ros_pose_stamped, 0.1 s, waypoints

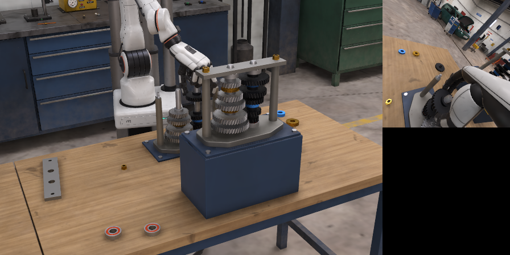R 444 203 1002, 0 0 -100, 55 83 0, 70, tips 21 20 177, 33 110 178, 9 111 178, -14 61 80, -31 59 72. Base. Camera 2159 -73 1676, -90 13 -43, 16 99 -2
pose: {position: {x: 0.4444, y: 0.2034, z: 1.0024}, orientation: {x: 0.288, y: 0.958, z: 0.000, w: 0.001}}
gripper: {position: 0.0696}
thumb: {thumb_x: 0.0206, thumb_y: 0.0196, thumb_z: 0.1766}
index: {index_x: 0.0334, index_y: 0.1099, index_z: 0.1780}
middle: {middle_x: 0.0092, middle_y: 0.1111, middle_z: 0.1781}
ring: {ring_x: -0.0141, ring_y: 0.0611, ring_z: 0.0796}
little: {little_x: -0.0311, little_y: 0.0595, little_z: 0.0722}
base: {forward: 0.0000, left: 0.0000, turn_left: 0.000}

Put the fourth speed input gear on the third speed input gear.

pose: {position: {x: 0.4443, y: 0.2032, z: 0.9971}, orientation: {x: 0.292, y: 0.956, z: -0.003, w: -0.001}}
gripper: {position: 0.0548}
thumb: {thumb_x: 0.0221, thumb_y: 0.0515, thumb_z: 0.1706}
index: {index_x: 0.0317, index_y: 0.0942, index_z: 0.1751}
middle: {middle_x: 0.0086, middle_y: 0.0937, middle_z: 0.1731}
ring: {ring_x: -0.0143, ring_y: 0.0615, ring_z: 0.0793}
little: {little_x: -0.0301, little_y: 0.0585, little_z: 0.0726}
base: {forward: 0.0005, left: -0.0001, turn_left: 0.000}
